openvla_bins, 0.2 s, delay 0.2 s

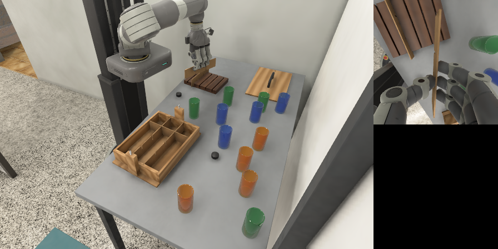R 58 -302 1197, 7 79 61, 59 46 -66, 0, tips 0 -11 175, 30 9 178, 0 9 177, -30 9 178. Base. Camera 741, 0 -75 -66

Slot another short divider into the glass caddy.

113 135 94 128 147 142 0 128 128 128 128 128 128 128 128 128 128 128 128 128 128 128
